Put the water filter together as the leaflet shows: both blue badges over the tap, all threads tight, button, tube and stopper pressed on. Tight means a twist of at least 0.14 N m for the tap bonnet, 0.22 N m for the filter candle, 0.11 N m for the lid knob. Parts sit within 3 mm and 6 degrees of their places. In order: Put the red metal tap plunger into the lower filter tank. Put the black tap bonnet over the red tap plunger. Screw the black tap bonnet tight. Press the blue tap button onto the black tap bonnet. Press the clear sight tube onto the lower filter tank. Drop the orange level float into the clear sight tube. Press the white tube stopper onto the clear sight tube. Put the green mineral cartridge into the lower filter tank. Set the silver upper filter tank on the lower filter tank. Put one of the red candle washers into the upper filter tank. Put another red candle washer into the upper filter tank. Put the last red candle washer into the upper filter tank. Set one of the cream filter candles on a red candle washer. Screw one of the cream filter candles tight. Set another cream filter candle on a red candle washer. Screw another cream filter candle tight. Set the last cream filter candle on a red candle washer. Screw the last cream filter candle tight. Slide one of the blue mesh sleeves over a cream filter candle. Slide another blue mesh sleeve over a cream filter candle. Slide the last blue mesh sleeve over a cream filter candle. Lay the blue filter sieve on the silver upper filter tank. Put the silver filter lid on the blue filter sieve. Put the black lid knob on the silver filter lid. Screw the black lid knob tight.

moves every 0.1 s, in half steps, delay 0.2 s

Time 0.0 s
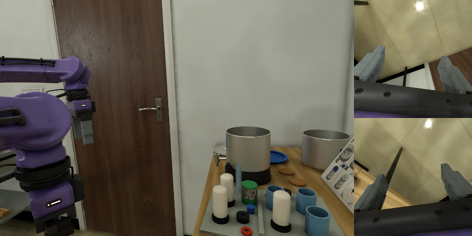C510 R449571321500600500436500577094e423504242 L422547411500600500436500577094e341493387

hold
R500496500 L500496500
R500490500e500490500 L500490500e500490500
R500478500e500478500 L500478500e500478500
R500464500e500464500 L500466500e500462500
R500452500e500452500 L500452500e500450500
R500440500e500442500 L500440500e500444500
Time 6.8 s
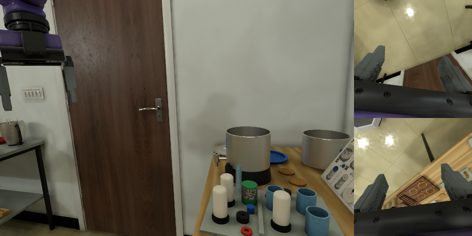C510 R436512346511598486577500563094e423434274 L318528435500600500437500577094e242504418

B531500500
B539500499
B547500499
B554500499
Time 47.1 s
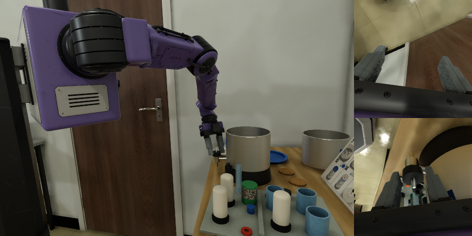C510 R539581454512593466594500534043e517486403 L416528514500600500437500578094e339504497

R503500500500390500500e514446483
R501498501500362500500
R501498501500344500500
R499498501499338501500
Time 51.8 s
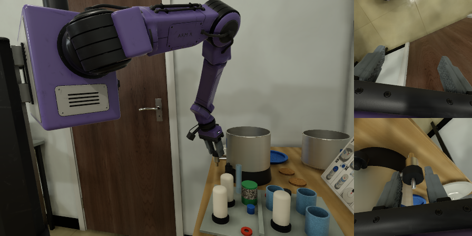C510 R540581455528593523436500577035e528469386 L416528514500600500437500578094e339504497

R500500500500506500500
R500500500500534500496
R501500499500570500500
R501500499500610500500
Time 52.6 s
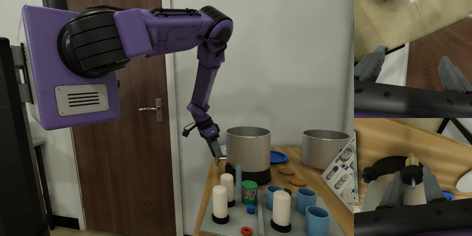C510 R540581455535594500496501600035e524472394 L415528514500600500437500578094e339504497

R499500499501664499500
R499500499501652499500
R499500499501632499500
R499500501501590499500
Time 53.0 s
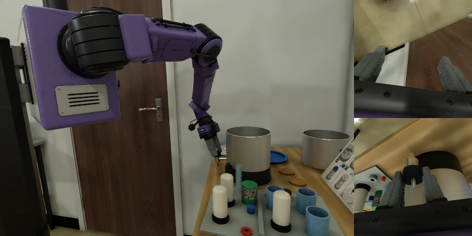C510 R539581454523593473573501568035e519481401 L416528514500600500437500578094e339504497

R500500500501552499514
R500500500501522499508
R500500500501502499500
R500500500501468499500
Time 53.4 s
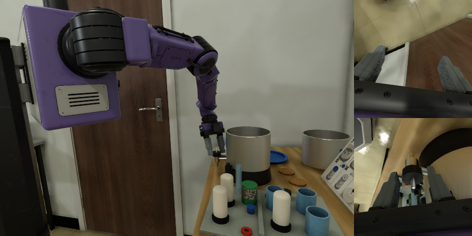C510 R539581454512593466594501535044e517486403 L416528514500600500437500578094e339504497

R501500501501430499500e509464492
R503500500500388500500
R504500501499360499500
R501500501500344500500
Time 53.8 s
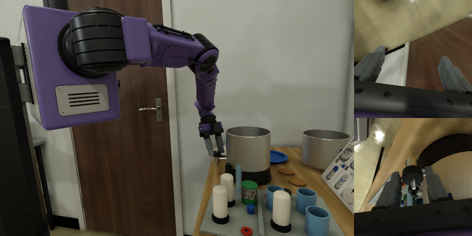C510 R540582455521594471582500558043e518483402 L416528514500600500437500578094e339504497

R500500503500338500500
R500498503500336500500
R497498503500338500500
R496498501500348500500
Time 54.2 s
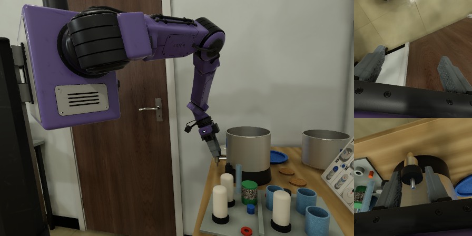C510 R540582455535593496513500599043e523474395 L416528514500600500437500578094e339504497

R493500501500368500500
R496500501500408500500
R499500501500448500489
hold
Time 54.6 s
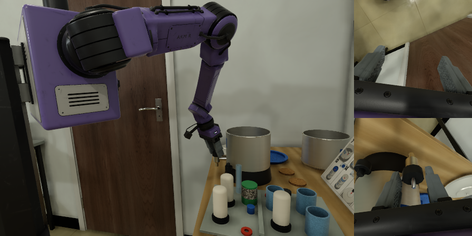C510 R540581455530593520443500582043e528469387 L416528514500600500437500578094e339504497

R500500500
hold
R500500500500502500496
hold
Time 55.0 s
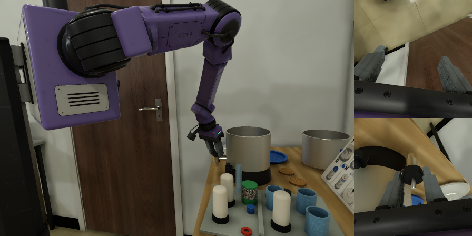C510 R540581455528593523435500576035e528469385 L416528514500600500437500578094e339504497

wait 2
R500500500501534501500
R501500499501570501500
R501500499500612500500
R501500499500640500500
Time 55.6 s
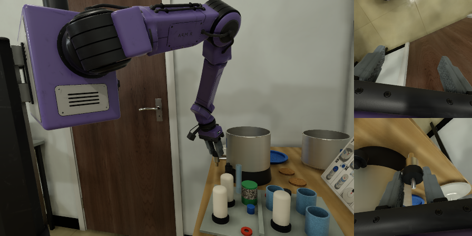C510 R540581455529593521441500581035e528469387 L416528514500600500437500578094e339504497

R501500499501656499500
R500500497501662499500
R500502497501664499500
R500502497501662499500
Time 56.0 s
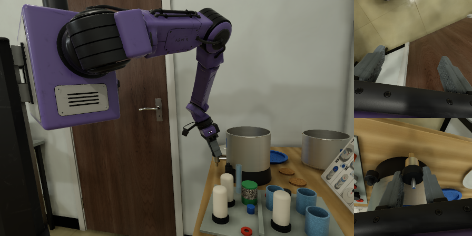C510 R540581455535593496507501600035e523474396 L415528514500600500437500578094e339504497

R499502499501652499500
R499500499501632499500
R500500500501592499500
R500500500501552499515
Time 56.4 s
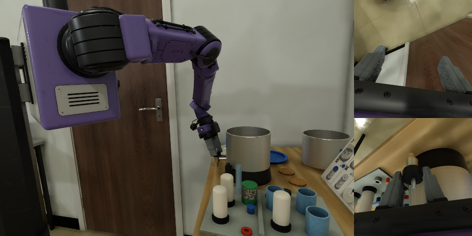C510 R539581454521593471579501561035e518484402 L416528514500600500437500578094e339504497

R501500501501520499508
R499502501501500499500
R500500500501470499500
R501500501500436500500e504468496
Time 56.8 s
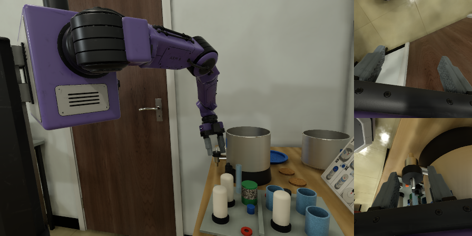C510 R539582454512593466594500534043e517487403 L416528514500600500437500578094e339504497

R503500500500400500500
R503500500500374500500
R501500501500360500500
R501498501500354500500
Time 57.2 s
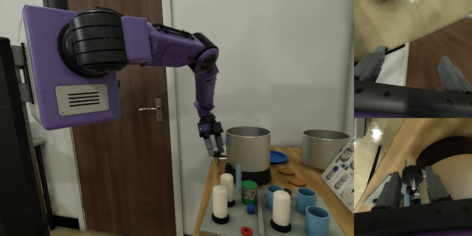C510 R540582455522593472578500562043e519481401 L416528514500600500437500578094e339504497

R499498501500364500500
R497500503500380500500
R496500501500418500500
R497500500500454500489
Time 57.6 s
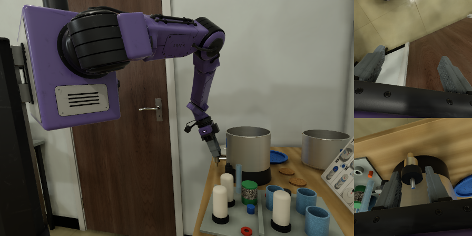C510 R540582455535593495515500599043e523473395 L416528514500600500437500578094e339504497

hold
hold
R500500500
R500500500500504500496
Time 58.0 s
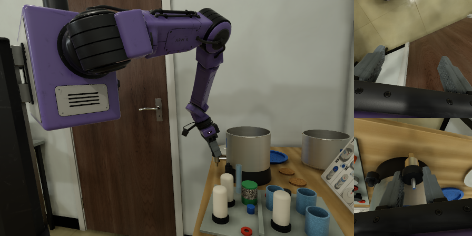C510 R540582455536593504488500599035e524471393 L416528514500600500437500578094e339504497

R500500500500530500500
R500500500500562500500
R501500499500600500500
R501500499500626500500
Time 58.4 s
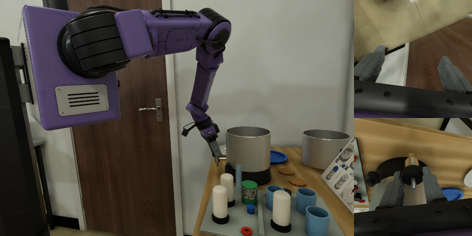C510 R540582455536593502494500600035e524472394 L416528514500600500437500578094e339504497

R500500497500642500500
R499500499501646499500
R499500499501638499500
R499500499501620499500
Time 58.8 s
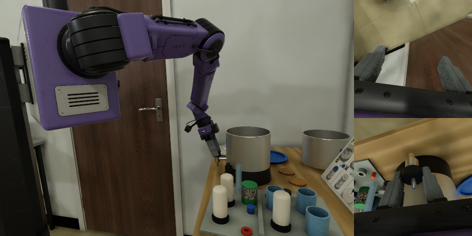C510 R540582455530593480554501584035e520480400 L415528514500600500437500578094e339504497

R500500500501584499500
R500500500501548499514
R500500500501520499508
R500500500500500500500
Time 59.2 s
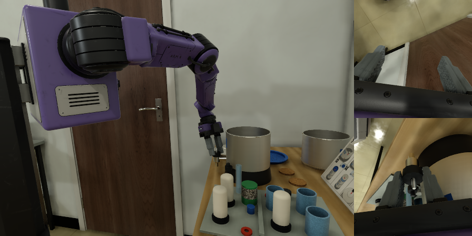C510 R539582454513593467592501539038e517486403 L416528514500600500437500578094e339504497

R501500501500470500500
R503500500500436500500
R503500500500400500500e514454486
R501500501500374500500
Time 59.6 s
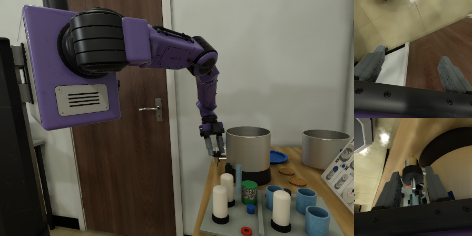C510 R539582455514593467592500540043e518485403 L416528514500600500437500578094e339504497

R501500501500360500500
R499500501500354500500
R499500501500364500500
R497498503500380500500
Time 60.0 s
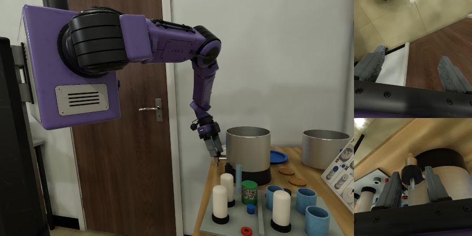C510 R540582455531593482550500587043e521477398 L416528514500600500437500578094e339504497

R496498501500418500500
R499498501500454500489
hold
R500500500
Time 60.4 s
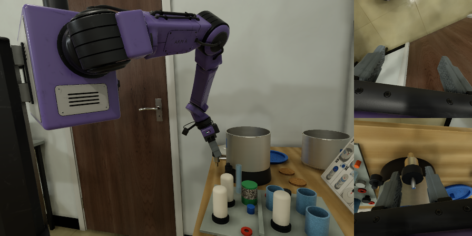C510 R540582455536593503492500600043e524472393 L416528514500600500437500578094e339504497

hold
R500500500500504500496
R500500500500524500500
R501500499500548500500
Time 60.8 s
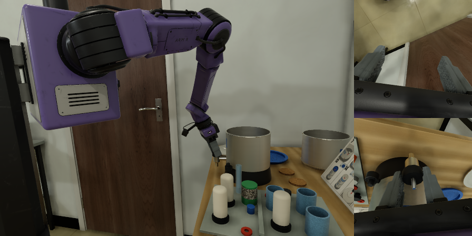C510 R540582455536593504488500599035e524472393 L416528514500600500437500578094e339504497

R501500499500576500500
R501500499500592500500
R501500499500596500500
R500500500500592500500
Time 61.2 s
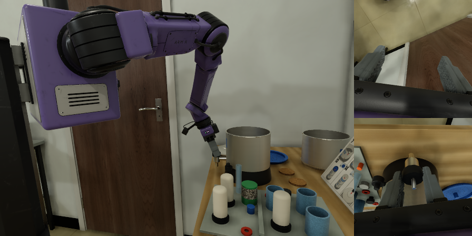C510 R540582455535593493518500598035e523474396 L416528514500600500437500578094e339504497

R500500500500586500500
R500500500501582499500
R500500500501580499500
R500500500501580499500
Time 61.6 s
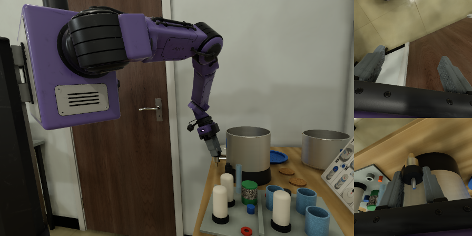C510 R539582455528593478561501579035e520479400 L416528514500600500437500578094e339504497

R500500500500580500500
R500500500501576499500
R500500500501558499500
hold
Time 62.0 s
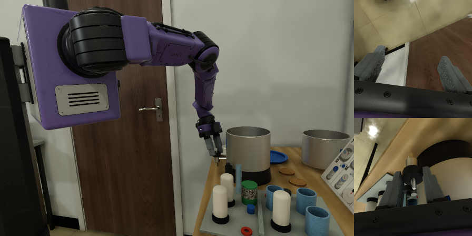C510 R539582455517593469588501548035e518485402 L416528514500600500437500578094e339504497

R501500499500516500505
R500500500500506500500
hold
hold
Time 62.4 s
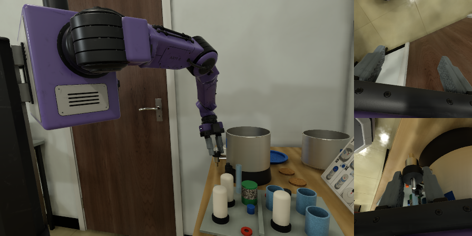C510 R539582454512593467594500535035e517487403 L416528514500600500437500578094e339504497

hold
hold
R500500500500500500514
R500500500500500500508
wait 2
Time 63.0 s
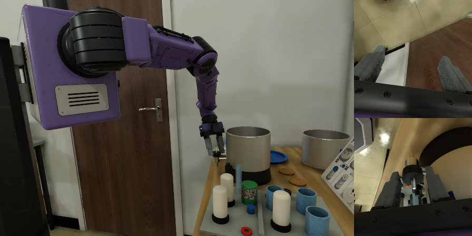C510 R539582455512593466594500535047e517487403 L416528514500600500437500578094e339504497

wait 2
R500472500
R500440500
R500394500e511418486
R501362499e509396477
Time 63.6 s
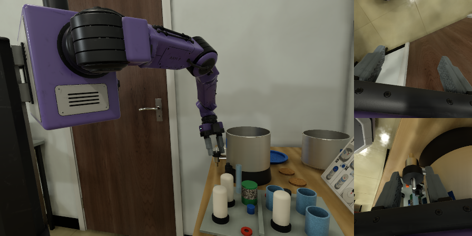C510 R539580455512593466594500535043e518484402 L416528514500600500437500578094e339504497

R501338496
R500328489500494500500
R505336462501478501500
R511354428503456503500
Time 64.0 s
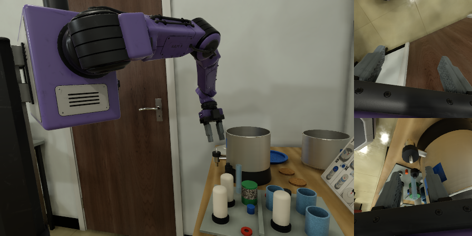C510 R540561455513594467594500535043e519468399 L416528514500600500437500578094e339504497

R519392386506430506500
R524430356507410507491
R524472336507396510500
R523504329506390511500
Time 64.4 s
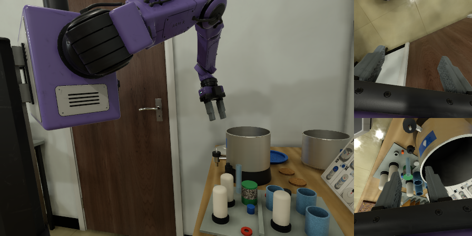C510 R542539444519594473583499555040e524450380 L415529515500600500437500578094e339504497

R518530330504390513500
R516552333504392513500
R511572340503396514500
R510588347501400513500e486556320
